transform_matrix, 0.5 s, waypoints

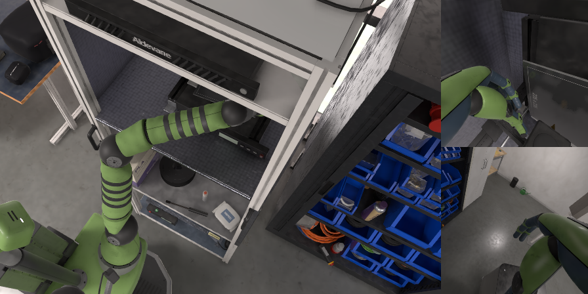R 362 14 980, 0 0 -100, 100 0 0, 118, tips 15 -28 141, 23 110 144, 6 110 144. L 298 817 887, -31 91 -26, -80 -11 59, 31, tips 15 -18 147, 23 -64 144, 6 -65 144. Camera 453 82 1891, -15 42 -90, 88 46 7
right matrix: 0.000 1.000 -0.002 0.362 1.000 0.000 -0.002 0.014 -0.002 -0.002 -1.000 0.980; gripper: 0.118; thumb: 0.015 -0.028 0.141; index: 0.023 0.110 0.144; middle: 0.006 0.110 0.144
left matrix: -0.510 -0.802 -0.312 0.298 -0.388 -0.110 0.915 0.817 -0.768 0.588 -0.256 0.887; gripper: 0.031; thumb: 0.015 -0.018 0.147; index: 0.023 -0.064 0.144; middle: 0.006 -0.065 0.144

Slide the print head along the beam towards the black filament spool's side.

right matrix: 0.000 1.000 -0.002 0.361 1.000 0.000 -0.002 0.013 -0.002 -0.002 -1.000 0.981
left matrix: -0.596 -0.741 -0.310 0.193 -0.392 -0.069 0.917 0.836 -0.701 0.668 -0.250 0.887; gripper: 0.034; thumb: 0.015 -0.016 0.147; index: 0.023 -0.065 0.144
